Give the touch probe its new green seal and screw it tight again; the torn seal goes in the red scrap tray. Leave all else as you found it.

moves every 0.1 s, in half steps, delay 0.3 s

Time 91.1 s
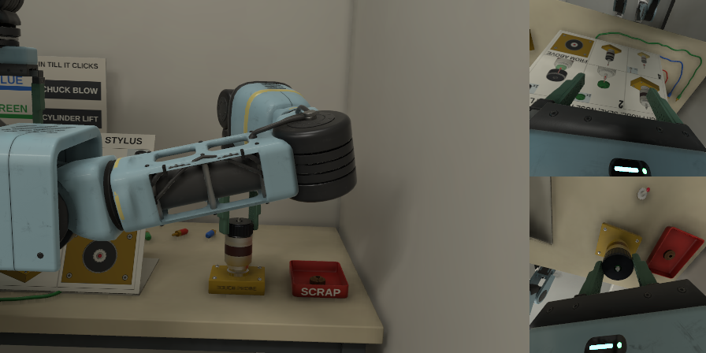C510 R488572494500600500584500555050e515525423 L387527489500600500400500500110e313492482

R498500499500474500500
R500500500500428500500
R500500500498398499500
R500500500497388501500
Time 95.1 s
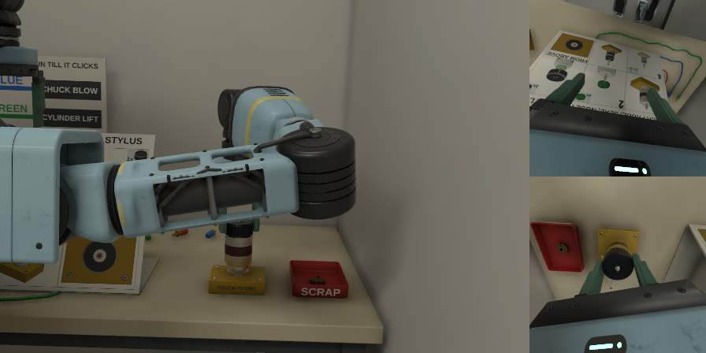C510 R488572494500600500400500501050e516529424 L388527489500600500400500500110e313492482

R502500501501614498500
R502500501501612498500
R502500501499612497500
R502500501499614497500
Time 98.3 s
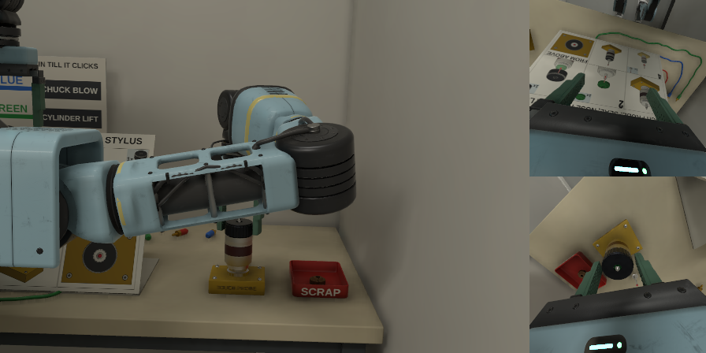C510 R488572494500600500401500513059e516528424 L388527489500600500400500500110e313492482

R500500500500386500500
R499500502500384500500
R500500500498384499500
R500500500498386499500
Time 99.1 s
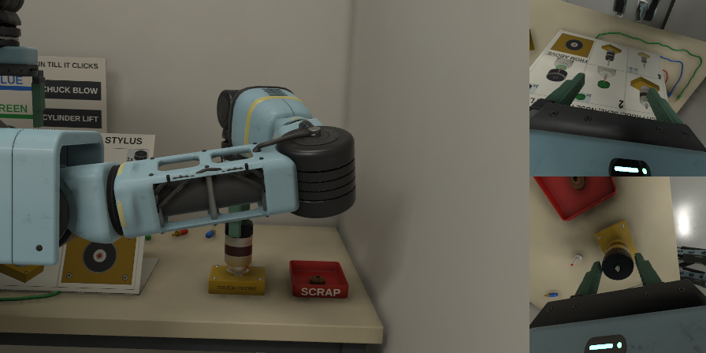C510 R488572494500600500505500400059e516530424 L387527489500600500400500500110e313492482

R500500500500386500500
R500500500500410500460
R500500500500456500460
R500500500500490500460
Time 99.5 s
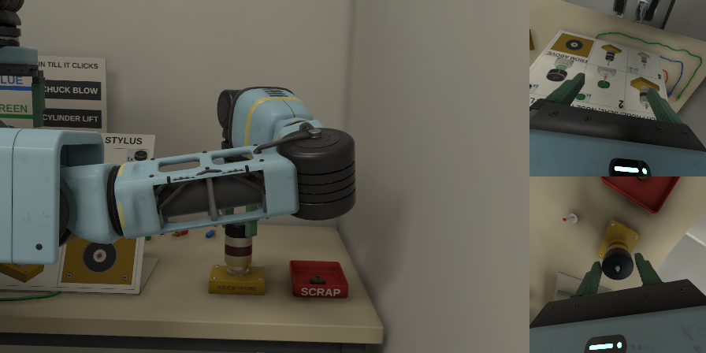C510 R488572494500600500585500447058e516531424 L388527489500600500400500500110e313492482

R500500500500500500490
R500500500500526500490
R500500500500572500490
R500500500500604500500e501508503
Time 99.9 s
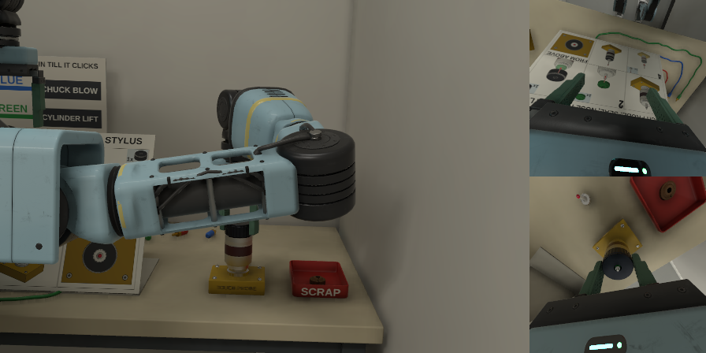C510 R488572494500600500590500456049e516531424 L388527489500600500400500500110e313492482

R500500500500614500500
R500500500500614500500
R500500500501614498500
R500500500501614498500
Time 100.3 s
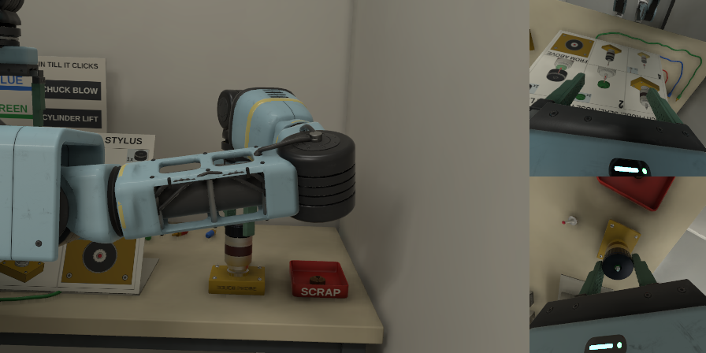C510 R488572494500600500542500409049e516532424 L388527489500600500400500500110e313492482

R500500500501614498500
R500500500501616498500
R500500500501616498500
R500500500503614499500
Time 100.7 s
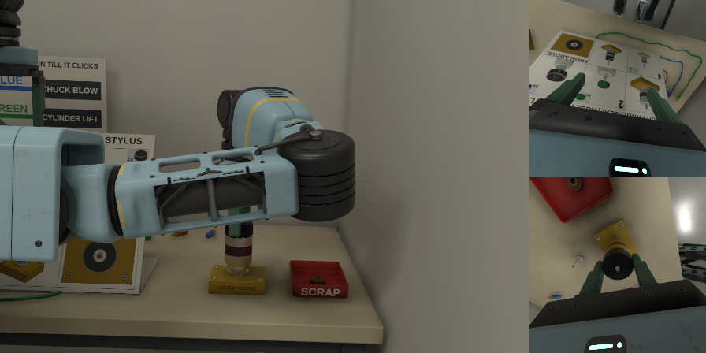C510 R488572494500600500459500409049e516531424 L388527489500600500400500500110e313492482

R500500500503614499500
R500500500501614498500
R500500500501614498500
R500500500501614498500
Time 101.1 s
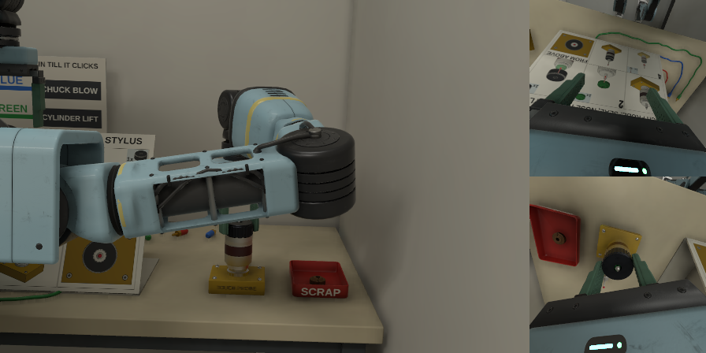C510 R488572494500600500404499473049e516530424 L388527489500600500400500500110e313492482

R500500500501614498500
R502500501501614498500
R502500501500614496500
R502500501499616497500
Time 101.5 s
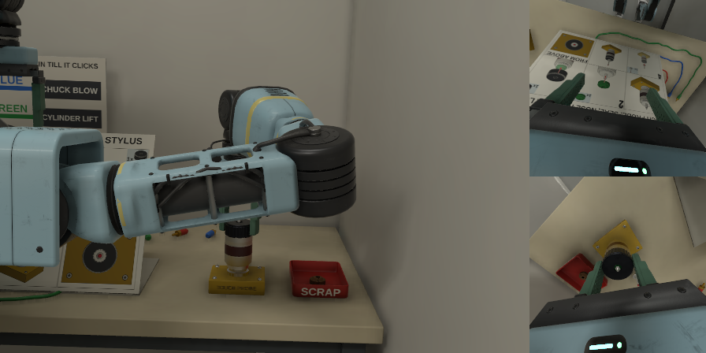C510 R488572494499600500417499556049e516529423 L388527489500600500400500500110e313492482

R500500500499616497500e500496500
R500500500499614497500
R500500500501614498500
R500500500500592500500
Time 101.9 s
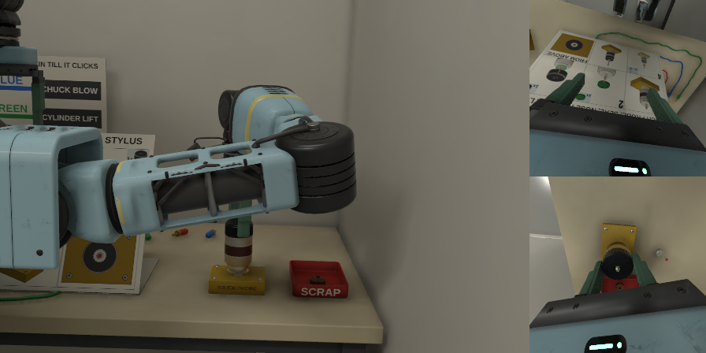C510 R488572494500600500489500599049e516529423 L388527489500600500400500500110e313492482

R502500501500548500500
R502500501500520500500
hold
hold
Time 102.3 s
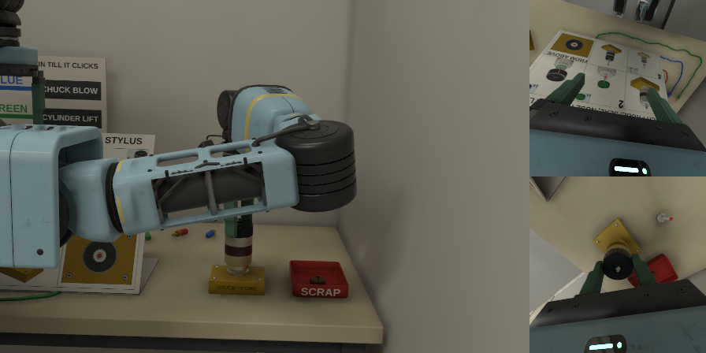C510 R488572494500600500545500589050e516528423 L387527489500600500400500500110e313492482

R500500500500506500513
hold
hold
hold
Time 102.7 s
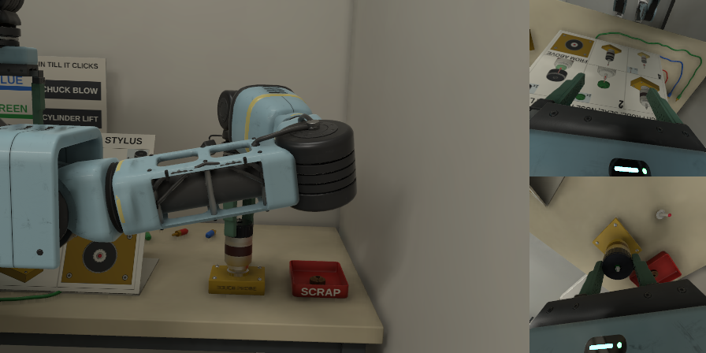C510 R488572494500600500547500588054e516528423 L387527489500600500400500500110e313492482

R500486500
R500462500
R498448506500476500473
R499448513500434500500
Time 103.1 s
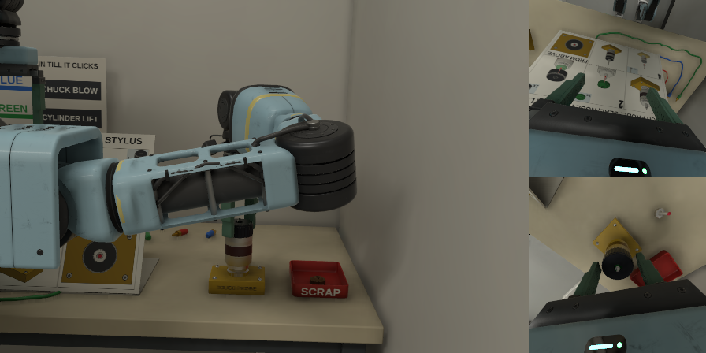C510 R488571494500600500549500587063e516527423 L388527489500600500400500500110e313492482

R501460526500406500500
R503476542500398500500
R504490557500396500500
R505498564500396500500
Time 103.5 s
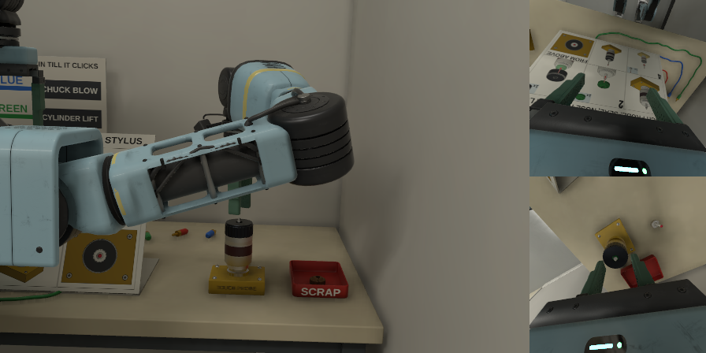C510 R489561497500600500509500600036e513517425 L387527489500600500400500500110e313492482

R505504564500396500500
R505508560500396500500
R504516551500396500500
R505524543502396501500
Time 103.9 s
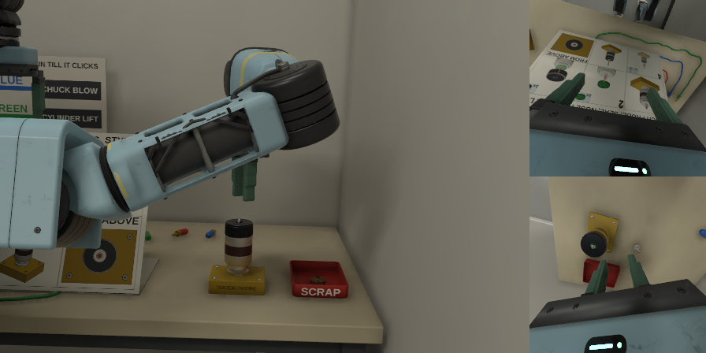C510 R490560510500600500436500577036e508509436 L387527489500600500400500500110e313492482

R505532536502396501500
R504540527500398500500
R502548518500398500500
R501556509500396500500
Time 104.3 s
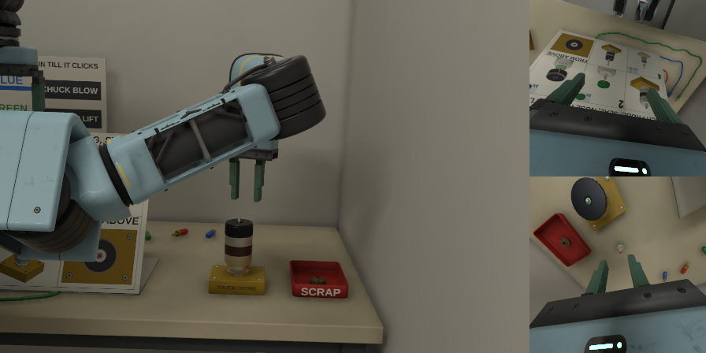C510 R491565520500600500400500509036e505509445 L388527489500600500400500500110e313492482

R501554503500408500500
R501544503500430500500
R502528501500454500500
R500514500502478501500e505512498
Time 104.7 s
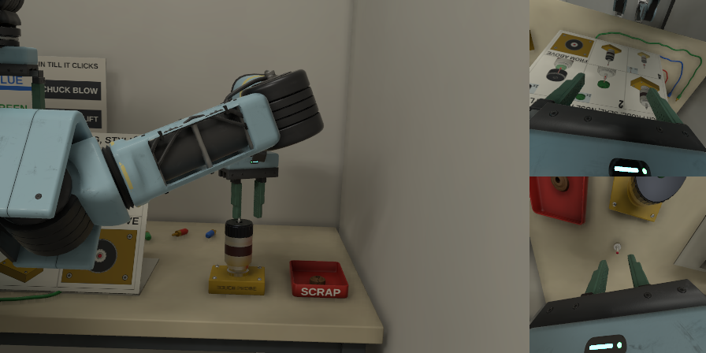C510 R492576523500600499421500439036e506514448 L388527489500600500400500500110e313492482

R498504499502492501500e506512496
hold
hold
hold
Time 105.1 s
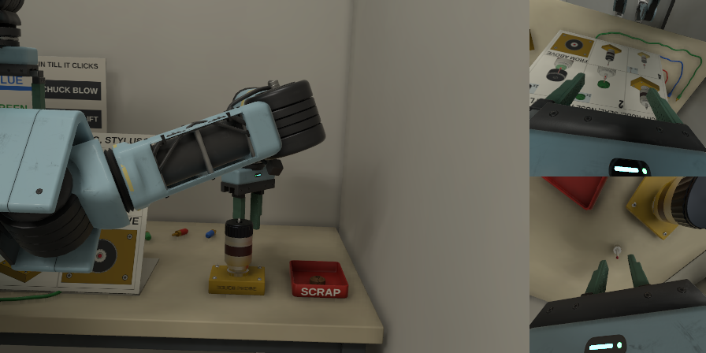C510 R492580523500600500436500423036e507517448 L387527489500600500400500500110e313492482

R502534501
R502566501
R502574501
R501560503
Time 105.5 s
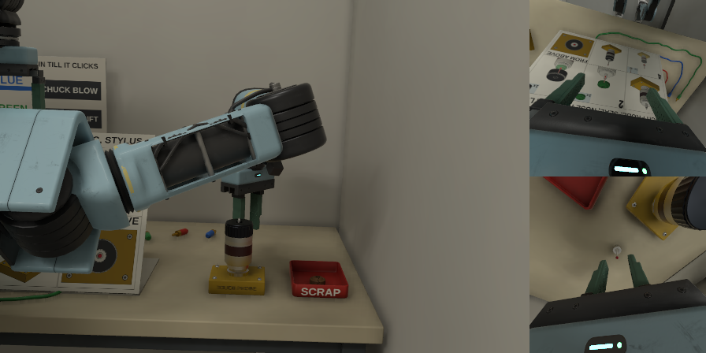C510 R492582523500600500436500423036e507518448 L387527489500600500400500500110e313492482

R500540500
R500522500
R500510500
hold
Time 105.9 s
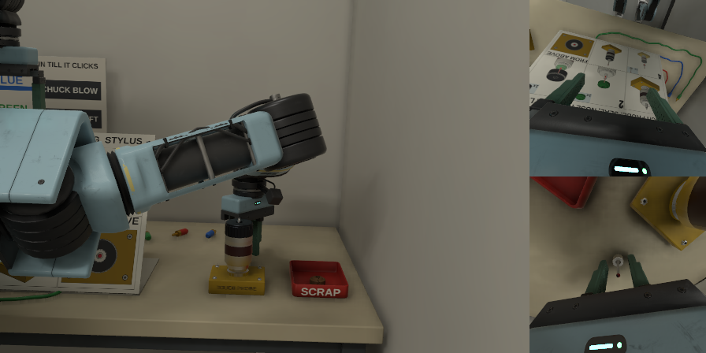C510 R492595523500600500436500423036e507521450 L388527489500600500400500500110e313492482

hold
R500500500500500500464
hold
hold
hold
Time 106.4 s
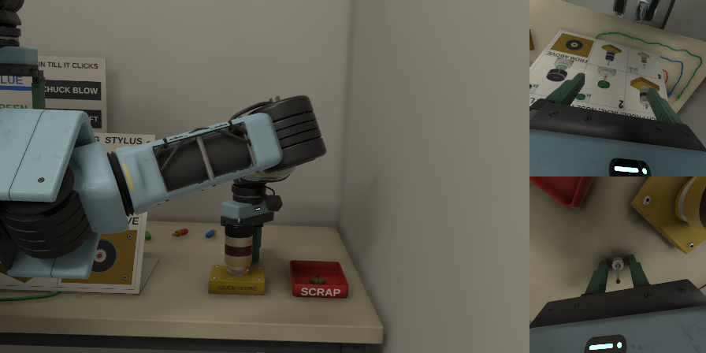C510 R492597523500600500436500423036e507522450 L388527489500600500400500500110e313492482

hold
hold
R500480500
R500456500500492500500
R498428499500452500500
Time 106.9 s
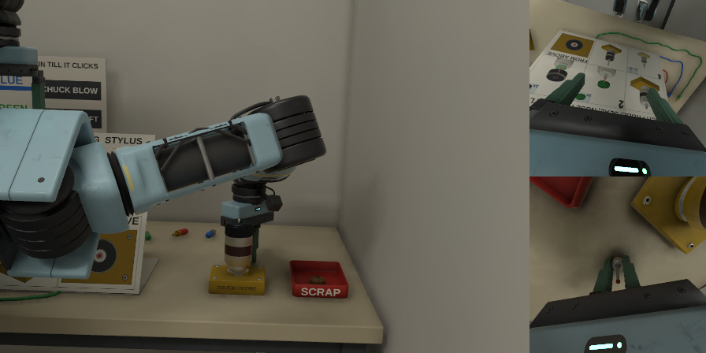C510 R492597523500600500436500423018e507522450 L388527489500600500400500500110e313492482

R499408497498410499500
R499398497498392499500
R498400495500388500500
R498414482499386502500
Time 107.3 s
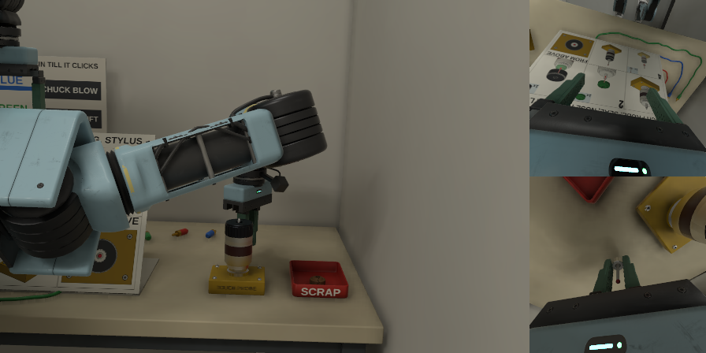C510 R492582523500600500467500406018e507518448 L388527489500600500400500500110e313492482

R496430464499386502500
R494452442500386500500
R493472424500386500500
R492486409498386499500
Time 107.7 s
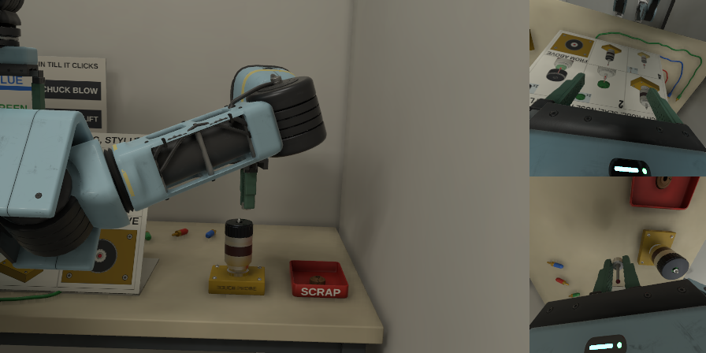C510 R491563519500600500550500413018e507515444 L387527489500600500400500500110e313492482

R492498405498390499500
R494510427497412501500
R497518456497436501500
R498516482499462502500
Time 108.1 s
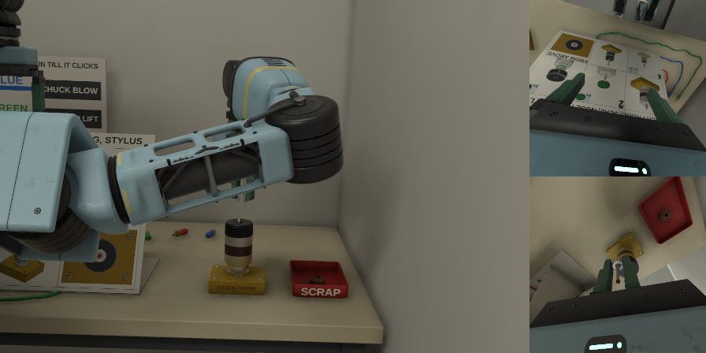C510 R489559500501600501598499480018e514525431 L388527489500600500400500500110e313492482

R498510495500484500500
hold
hold
hold
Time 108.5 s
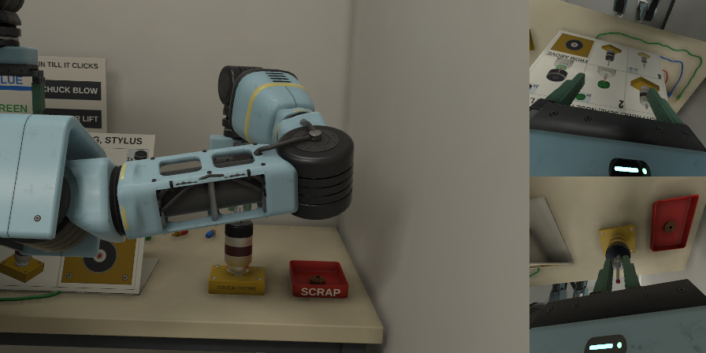C510 R488562495500600500599500513018e516531427 L388527489500600500400500500110e313492482

R500506500
R500512500
R502512501
R500510500
R500512500
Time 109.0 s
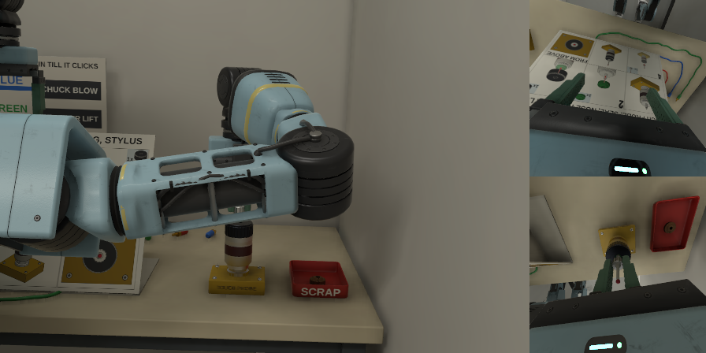C510 R488563494500600500599500513018e516531427 L388527489500600500400500500110e313492482

R500512500499508502500
R499510497497548501500
R499510497498592499500
R498510499498612499500
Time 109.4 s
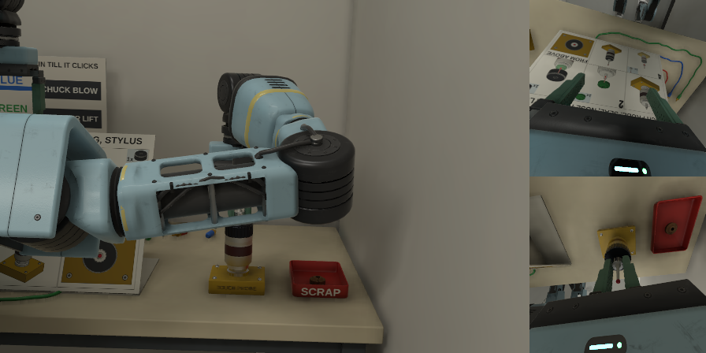C510 R488565495500600500599500512018e516532426 L387527489500600500400500500110e313492482

R498510499500616500500
R496510499500616500500e502510501
R496510499499616502500
R496510499499616502500
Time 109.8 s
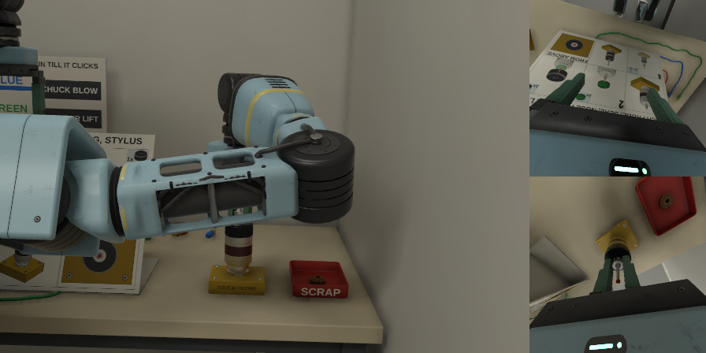C510 R489565495500600500585500448018e516531426 L388527489500600500400500500110e313492482

R496510499499616502500
R496510500499616502500
R497510503500616500500
R497510503500616500500
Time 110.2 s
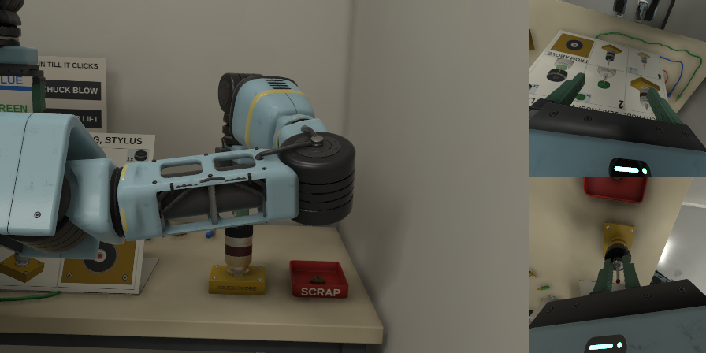C510 R489565494501600500515500401018e516532426 L388527489500600500400500500110e313492482

R496510505500616500500
R496510505500616500500
R496510505502616501500
R498510506502616501500
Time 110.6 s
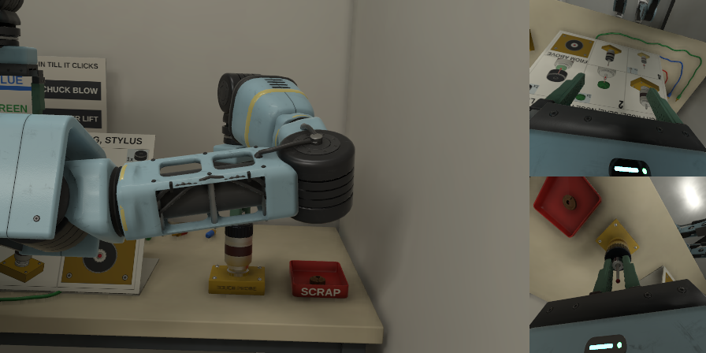C510 R489565494501600499434500425018e516531426 L387527488500600500400500500110e313492482

R498510506502616501500e502510501
R500510506503616499500e502514501
R500510506503616499500e500506500
R500510506503618499500
